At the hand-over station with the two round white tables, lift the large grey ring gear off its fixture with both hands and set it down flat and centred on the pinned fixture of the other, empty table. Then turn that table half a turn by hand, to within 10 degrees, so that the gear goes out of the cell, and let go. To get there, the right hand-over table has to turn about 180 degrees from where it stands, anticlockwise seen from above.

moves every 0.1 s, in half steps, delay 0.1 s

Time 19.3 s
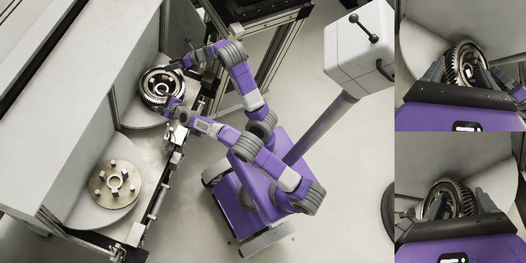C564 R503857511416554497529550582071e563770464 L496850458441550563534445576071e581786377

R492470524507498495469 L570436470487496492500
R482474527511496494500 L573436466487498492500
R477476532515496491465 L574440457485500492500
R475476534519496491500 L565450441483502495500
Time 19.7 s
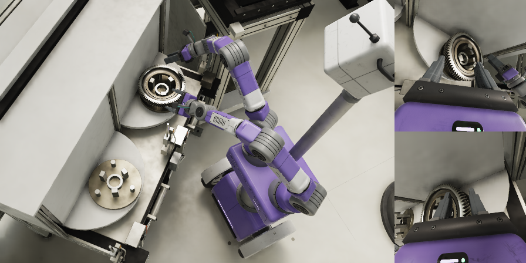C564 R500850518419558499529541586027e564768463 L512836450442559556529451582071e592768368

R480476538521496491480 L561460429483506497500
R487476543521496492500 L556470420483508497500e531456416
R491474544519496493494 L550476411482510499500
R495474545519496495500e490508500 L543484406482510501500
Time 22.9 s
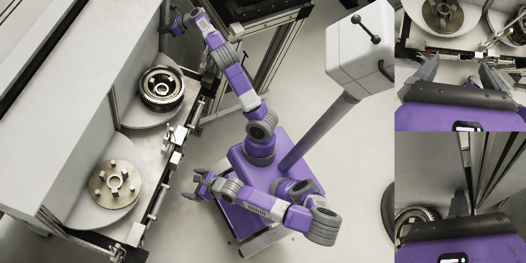C564 R490836544426565516524504597000e557778467 L529831355445577534544491590094e622758302

R473498510
R473498510503504506500
R471498511
R470498513503504506500
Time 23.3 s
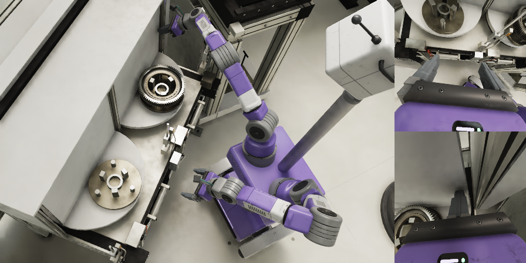C564 R490836544426565516524503597000e557778467 L529831355445577534544491590094e622758302

R468498513503506506500
R464498514503508506500 L495502505
R462498514501508508500
R462498514501510508500
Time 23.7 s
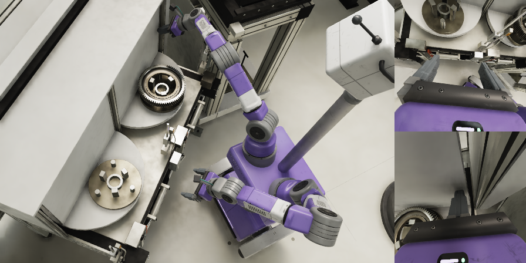C564 R489836545426564518527504596000e557778467 L529831355445577534544491590094e622758302

R460498517501512508500
R460498517501514508500
R458498517502516510500
R456498517502518510500
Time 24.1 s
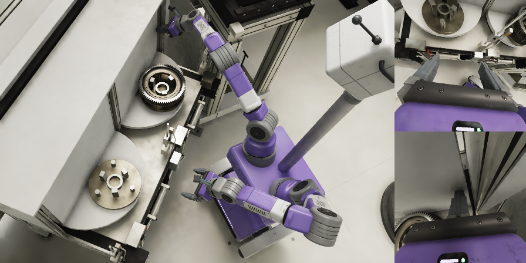C564 R487836545426562525536506593000e556777465 L529831355445577534544491590094e622758302

R454498518500518510500
R452498518500520510500
R450498518500522512500
R448498519500522512500
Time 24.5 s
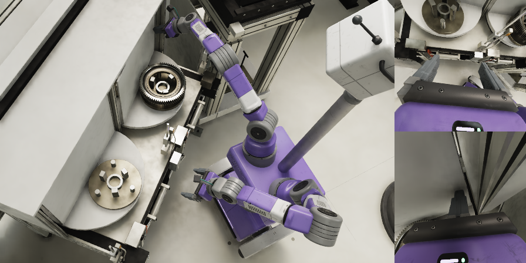C564 R484836546427560532545508589000e555777463 L529831355445577534544491590094e622758302

R444498519500524512500
R442498520500528514500
R440498518500528514500
R440496518498526514500
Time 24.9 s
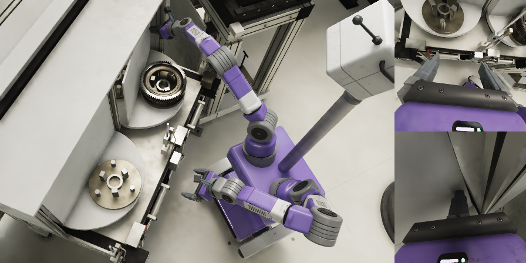C564 R478836546430557543558511580000e552777460 L529831355445577534544491590094e622758302

R440496518498526514500
R442496518500524512500
R448496517502520512500
R454496516502516512500
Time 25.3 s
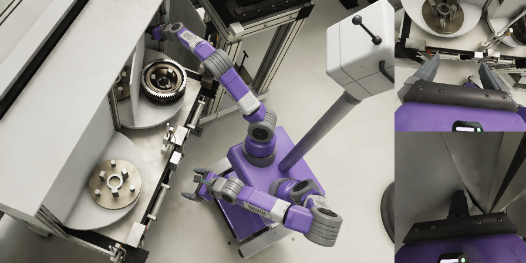C564 R471836546434553554570516570000e549779458 L529831355445577534544491590094e622758302

R464496516
R472496517503506506500
hold
R480496515503502504500
